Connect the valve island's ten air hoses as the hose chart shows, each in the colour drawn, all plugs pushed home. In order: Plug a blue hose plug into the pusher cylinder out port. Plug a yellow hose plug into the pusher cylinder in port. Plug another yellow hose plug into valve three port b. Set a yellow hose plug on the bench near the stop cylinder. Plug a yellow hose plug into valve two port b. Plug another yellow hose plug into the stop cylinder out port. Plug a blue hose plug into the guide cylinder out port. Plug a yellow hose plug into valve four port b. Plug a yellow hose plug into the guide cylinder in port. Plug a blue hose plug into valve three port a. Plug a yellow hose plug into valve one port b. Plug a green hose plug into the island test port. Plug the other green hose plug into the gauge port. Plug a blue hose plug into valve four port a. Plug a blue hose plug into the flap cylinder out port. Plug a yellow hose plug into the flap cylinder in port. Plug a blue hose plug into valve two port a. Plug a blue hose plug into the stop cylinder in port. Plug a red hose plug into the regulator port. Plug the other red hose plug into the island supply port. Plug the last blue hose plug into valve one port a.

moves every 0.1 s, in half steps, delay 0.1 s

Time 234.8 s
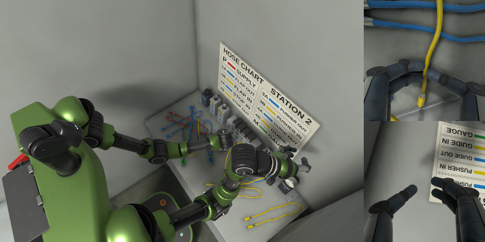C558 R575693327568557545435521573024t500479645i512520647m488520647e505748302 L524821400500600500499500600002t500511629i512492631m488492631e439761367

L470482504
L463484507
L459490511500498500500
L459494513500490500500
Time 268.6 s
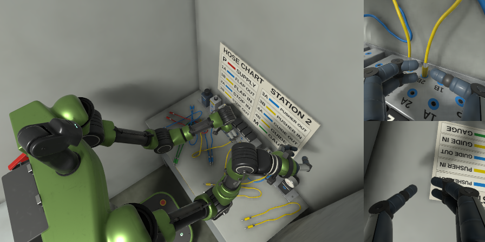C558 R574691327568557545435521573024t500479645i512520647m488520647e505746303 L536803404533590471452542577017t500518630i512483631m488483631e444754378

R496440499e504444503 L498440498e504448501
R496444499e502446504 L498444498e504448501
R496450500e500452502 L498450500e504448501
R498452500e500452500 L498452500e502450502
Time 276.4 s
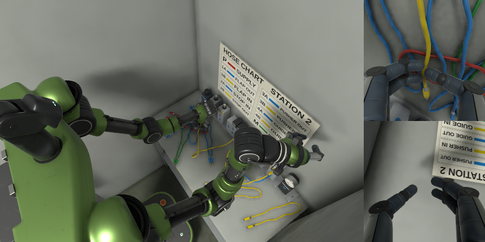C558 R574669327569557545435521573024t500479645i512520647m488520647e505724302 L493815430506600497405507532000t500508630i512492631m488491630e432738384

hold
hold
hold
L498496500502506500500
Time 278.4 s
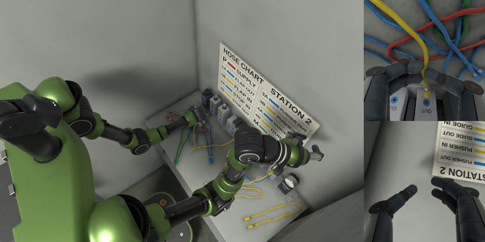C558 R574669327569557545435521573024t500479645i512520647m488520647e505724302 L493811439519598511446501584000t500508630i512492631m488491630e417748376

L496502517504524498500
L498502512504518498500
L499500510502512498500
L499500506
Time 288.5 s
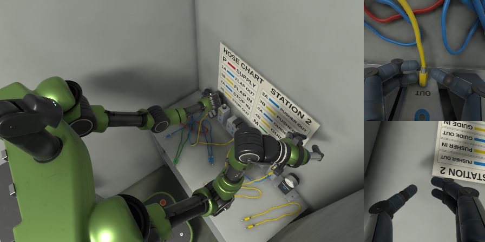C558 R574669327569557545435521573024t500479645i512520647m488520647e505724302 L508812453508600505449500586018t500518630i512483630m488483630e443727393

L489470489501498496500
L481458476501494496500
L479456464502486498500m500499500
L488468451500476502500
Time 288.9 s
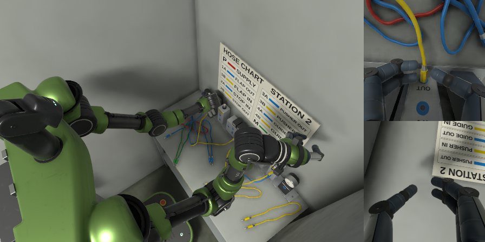C558 R574670327568557545435521573024t500479645i512520647m488520647e505724302 L506807451510599506447500585018t500518630i512483630m488483630e436734388

L499482446497468506500t500501500i500499500
L511492444495462507500m500499500
L515496446493460507500
L513498444493460505500i500499500
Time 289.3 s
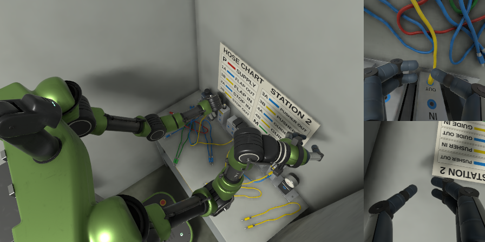C558 R574669327569557545435521573024t500479645i512520647m488520647e505724302 L506804443507600506433500575019t500519630i512482630m488482630e438733386

L509498444495460505500
L505500445495460505500
L501506447494460503500t500501500i500499500m500499500
L501510447494460503500
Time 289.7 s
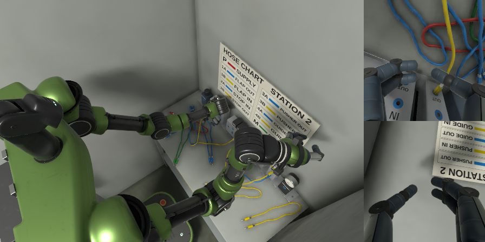C558 R574670327569557545435521573024t500479645i512520647m488520647e505724303 L508804433502600504417500555020t500519630i512482630m488482631e445729385

L499516448494460503500
L500518450496458500500
L496522450496460500500
L497520456496464500500
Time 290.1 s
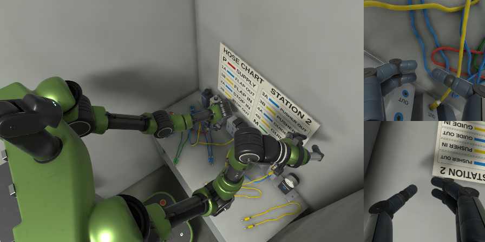C558 R574670327569557545435521573024t500479645i512520647m488520647e505724303 L509807424500600502405500532022t500520630i512481630m488481631e449725385

L496516464496470500500
L497512474498478500500
L496508482498484500500
L497504490
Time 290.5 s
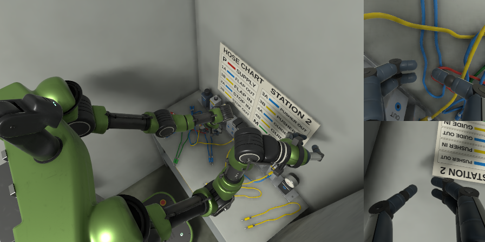C558 R574670327569557545435521573024t500479645i512520647m488520647e505724302 L509811417500600501401500513022t500520630i512481630m488481631e451723384

L495500495
hold
hold
hold
hold
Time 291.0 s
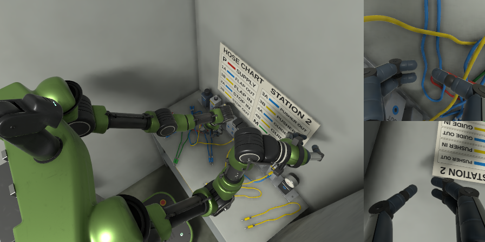C558 R574669327569557545435521573024t500479645i512520647m488520647e505724302 L509812416500600500400500509022t500520630i512481630m488481631e452722385

L493496511500490498500t500497500i500504500m500503500
L491494521500482498500t500496498i500502499m500502499
L493494521500484500500t500497500i500503500m500503500
Lt500496498i500502499m500503499
Lt500493496i500505498m500505498
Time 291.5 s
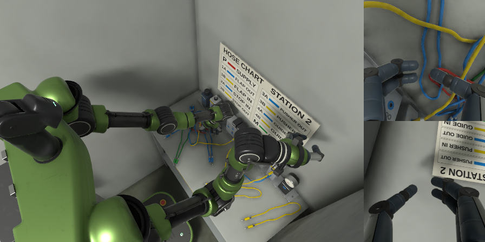C558 R574669327569557545435521573024t500479645i512520647m488520647e505724302 L508812419500600500400500501017t500517629i512483630m488483630e453719387

L494496499t500500501i500501500m500501500
Lm500499501
hold
Lt500502501i500499501
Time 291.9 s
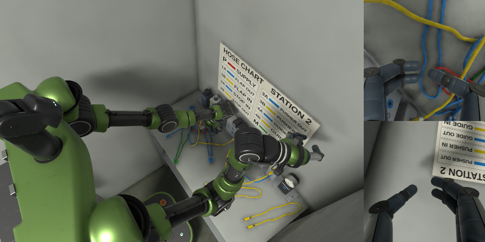C558 R575670327568557545435521573024t500479645i512520647m488520647e505724302 L508811419500600500400500501012t500515629i512486630m488486630e454718388

R498508500e500510500 L496506499t500501500e502508502
R498524500e500526500 L496522499e502522502
R498540498e500540500 L496538497e502538502
R498542498e500544502 L496540499e504540501
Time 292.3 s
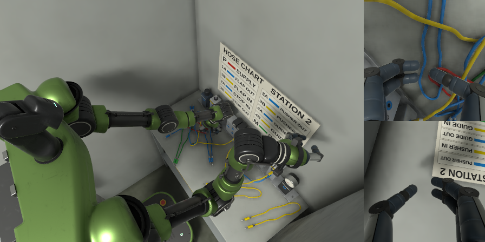C558 R574671327569557545435521573024t500479645i512520647m488520647e505726302 L508813419500600500400500501015t500516630i512485630m488485630e454720388

R498534498e500534502 L496532499e504530501
hold
L496502499
hold
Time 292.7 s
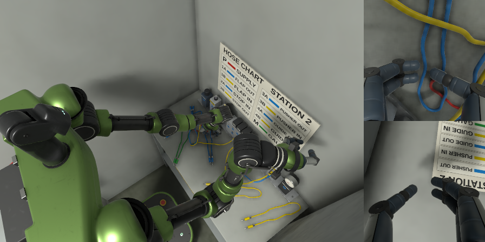C558 R575678327568557545435521573024t500479645i512520647m488520647e505732303 L508820419500600500400500501015t500517630i512485630m488485630e454727388

hold
hold
hold
L496498499
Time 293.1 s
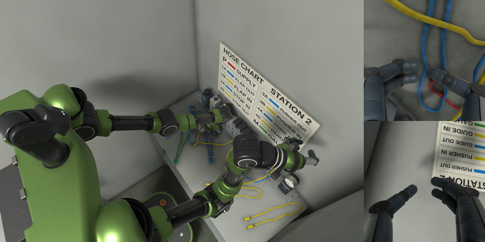C558 R574678327569557545435521573024t500479645i512520647m488520647e505732302 L508820419500600500400500501015t500517630i512485630m488485630e454727388

R496506500e500506502 L496504499e502504502
R496510499e500512502 L496510499e500512500
R496510499 L494510497
hold
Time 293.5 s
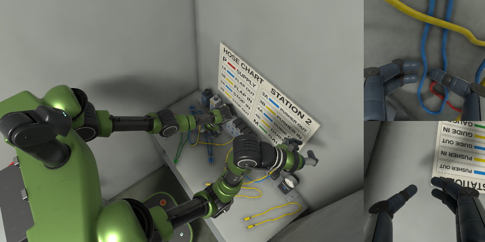C558 R574679327568557545435521573024t500479645i512520647m488520647e505734303 L508821419500600500400500501015t500516630i512485630m488484630e454728388

R498500500
hold
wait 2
Lt500496500i500505500m500505500
hold
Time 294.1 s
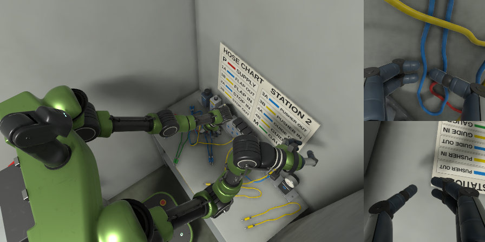C558 R574680327569557545435521573024t500479645i512520647m488520647e505734303 L508821419500600500400500501014t500516629i512485630m488484630e454729388

Lt500496500i500505500m500505500
L496498499t500496501i500505500m500505500
Lt500496501i500505500m500505500
Lt500496501i500505500m500505500
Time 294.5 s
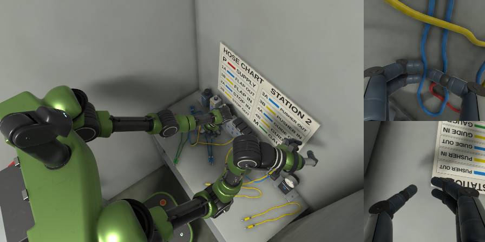C558 R574680327569557545435521573024t500479645i512520647m488520647e505734303 L508821419500600500400500501003t500511629i512491631m488490631e454729388

Lt500495500i500506499m500506499
Lt500500499i500506499m500506499
Lt500500499i500506499m500506499
Li500501499m500504499
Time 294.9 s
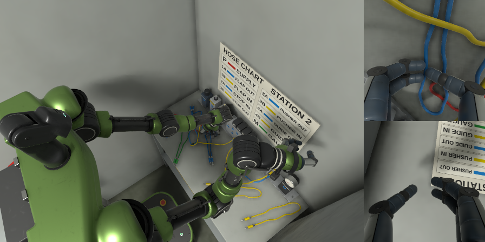C558 R574680327569557545435521573024t500479645i512520647m488520647e505734303 L508821419500600500400500501000t500510630i512493632m488493632e454729388

Lt500496498i500502498m500502498
Lt500493497i500504497m500503497
Lt500491496i500506496m500505496
L494496499
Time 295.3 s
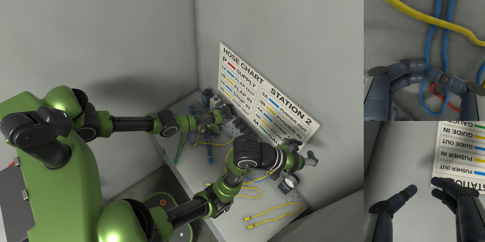C558 R575680327568557545435521573024t500479645i512520647m488520647e505734302 L508821419500600500400500501000t500511630i512494631m488494631e454729388

L496494499502498498500
L496496499503498494500
L494496497509500489500
L494488497514500480500
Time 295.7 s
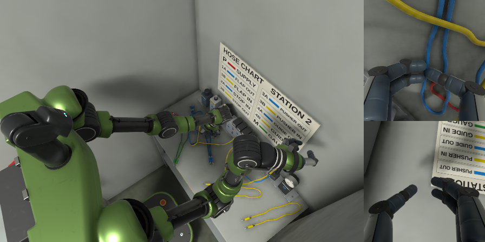C558 R575680327568557545435521573024t500479645i512520647m488520647e505734303 L508821419501600501400501500000t500510629i512494631m488494631e452732387

L494476497517500474500
L492466499519500471500
L490458503520500469500
L489452507521500471500
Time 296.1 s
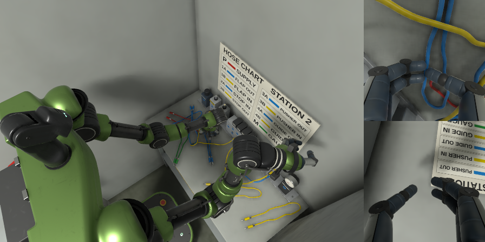C558 R574680327568557545435521573024t500479645i512520647m488520647e505734303 L508818419515598510401515501000t500510629i512494631m488494631e438746380

L487446512519500471500
L484442516517500474500
L482442518515500476500
L478442521514500480500
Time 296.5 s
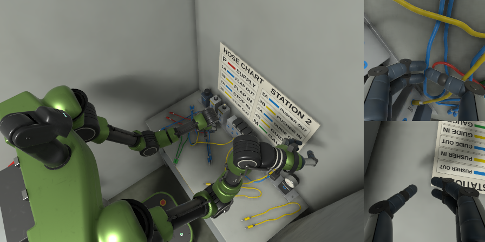C558 R575680327568557545435521573024t500479645i512520647m488520647e505734302 L506808421532592521405532504000t500509629i512494631m488494631e425755375

L479442523512500482500
L477442525510500485500
L477442525510500487500
L477444525509500489500
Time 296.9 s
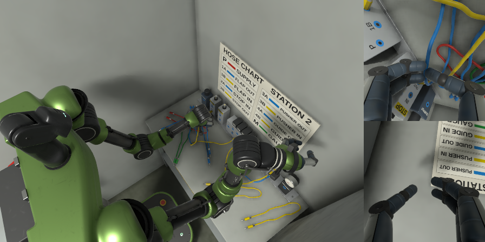C558 R574680327568557545435521573024t500479645i512520647m488520647e505734303 L503798426543586528410543506000t500509629i512494631m488494631e418758373

L475446527509500489500
L473450530507500489500
L473454530507500491500
L477458529505500491500
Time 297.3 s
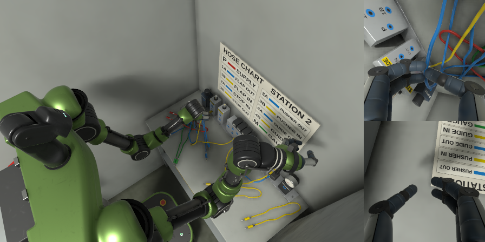C558 R574680327568557545435521573024t500479645i512520647m488520647e505734303 L499788430549581532413549509000t500509629i512494631m488494631e413760373

L481466525505500493500
L484476518
L487484512
L493490507
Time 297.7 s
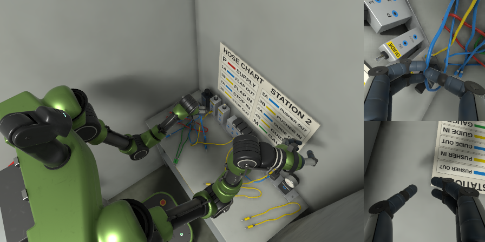C558 R574680327569557545435521573024t500479645i512520647m488520647e505734303 L496782435553578534416553510000t500509629i512494631m488494631e412760374

L496494502
hold
hold
L496488499503500496500
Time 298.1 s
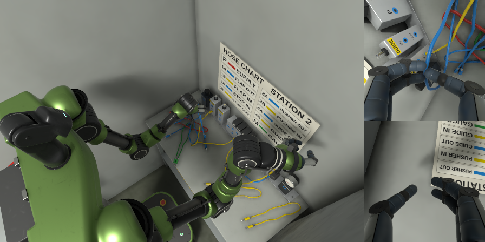C558 R574680327569557545435521573024t500479645i512520647m488520647e505734303 L495781436553578534416552510000t500509629i512494631m488494631e412760374

L492474499505500491500
L488456500508500487500
L486440500510500485500
L486430498512500482500
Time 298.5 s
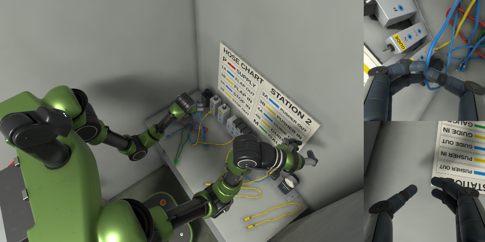C558 R574680327569557545435521573024t500479645i512520647m488520647e505734303 L494775437557574537419557512000t500509629i512494631m488494631e410761373

L484428498512500482500
L484428498512500482500
L482428498512500482500
L482428498512500482500
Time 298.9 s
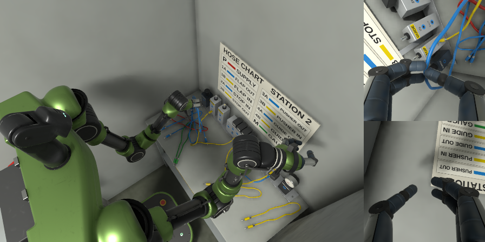C558 R574680327569557545435521573024t500479645i512520647m488520647e505734303 L491762436564564542425564517000t500509629i512494631m488494631e407761372

L482430500510500485500
L482430500510500485500
L484428500510500485500
L484428500512500482500
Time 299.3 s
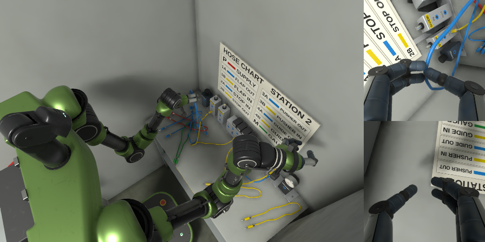C558 R574680327569557545435521573024t500479645i512520647m488520647e505734303 L489749437571554545432570521000t500509629i512494631m488494631e406762371

L482428502512500482500
L482430502512500482500
L482430502510500485500
L484436500510500485500
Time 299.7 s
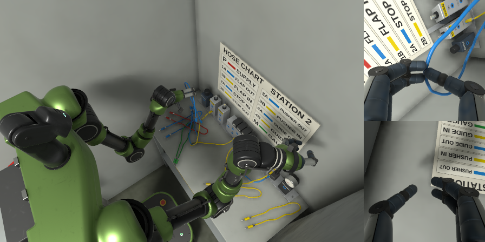C558 R574680327569557545435521573024t500479645i512520647m488520647e505734303 L486736437576543549440575526000t500509629i512494631m488494631e405762372

L488444500508500487500
L490458499
L492470499503500494500
L496484499
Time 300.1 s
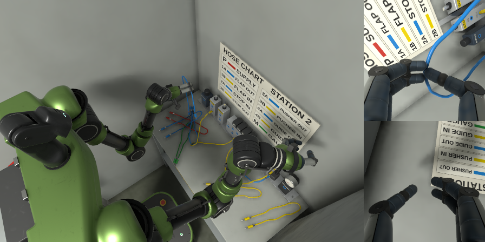C558 R574680327569557545435521573024t500479645i512520647m488520647e505734303 L484727438578536551445578530000t500509629i512494631m488494631e407761373

L498492498
hold
hold
hold
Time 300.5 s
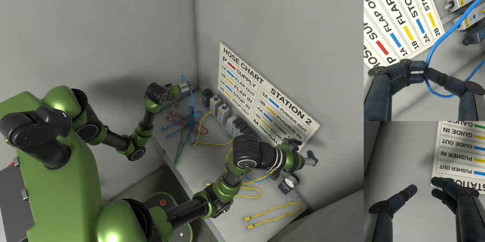C558 R574680327569557545435521573024t500479645i512520647m488520647e505734303 L484726438579535551446579530000t500509629i512494631m488494631e407761374

hold
hold
hold
hold
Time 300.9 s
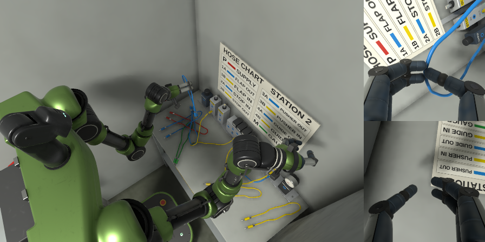C558 R574680327569557545435521573024t500479645i512520647m488520647e505734303 L484726438579535551446579530000t500509629i512494631m488494631e407761374

hold
hold
hold
hold
